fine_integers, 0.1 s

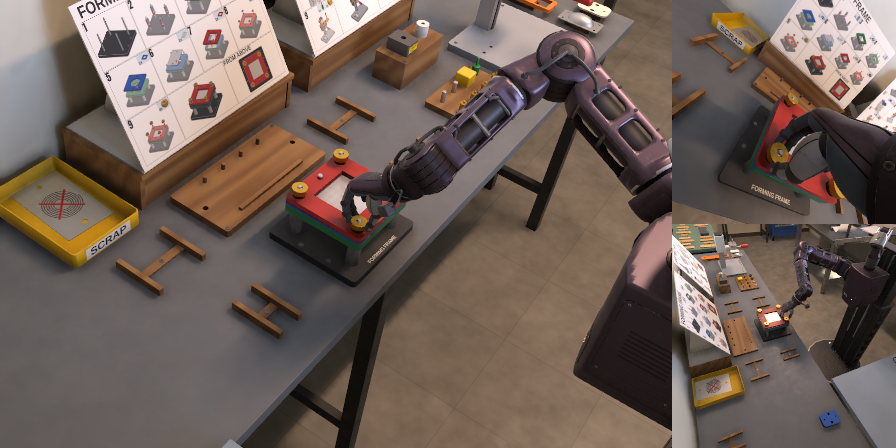R 532 -35 114, 1 0 -100, 98 -18 1, 20, tips 10 23 105, 21 56 106, 5 55 105, -8 36 47, -19 35 43. Base. Camera 83 892 1080, 34 -64 -69, -82 -56 11
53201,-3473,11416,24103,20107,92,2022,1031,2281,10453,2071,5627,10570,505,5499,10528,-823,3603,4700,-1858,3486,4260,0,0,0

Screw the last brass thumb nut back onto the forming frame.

53168,-3375,11423,24138,20101,77,2520,1031,1981,10453,2071,6027,10570,505,5799,10528,-829,3616,4689,-1787,3416,4324,6,-3,-4
